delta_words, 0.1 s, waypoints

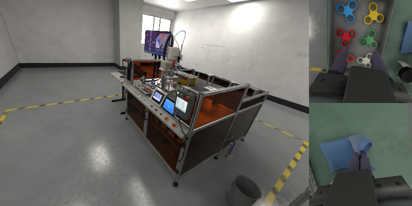R 1307 568 -136, 19 93 -33, -86 0 -52, 7. L 1538 559 70, 14 96 -24, -86 0 -50, 56. Base. Camera 777, 4 44 89, 99 -10 0

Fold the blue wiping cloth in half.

R right 34 down 3 away 21 tipaway 0 close 3 L down 1 tipaway 0 B500500500
